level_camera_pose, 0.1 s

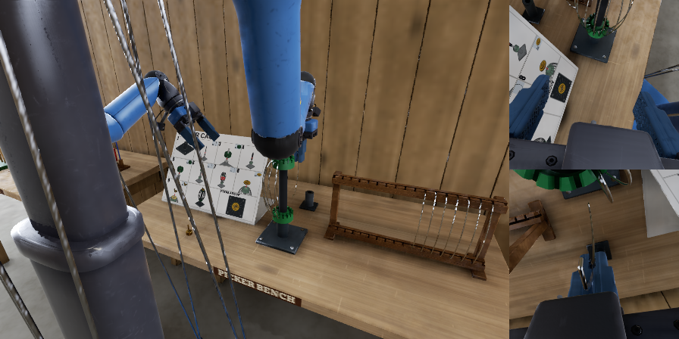R 133 321 831, 0 100 0, -86 0 51, 5. L -151 252 813, 64 74 -21, -32 0 -95, 94. Base. Camera 1309, -1 40 92, 100 3 0
R533580458500600500414500551005 L462563453564574479468500405094 B500500500

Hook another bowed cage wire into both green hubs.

R530581455500600500411500546000
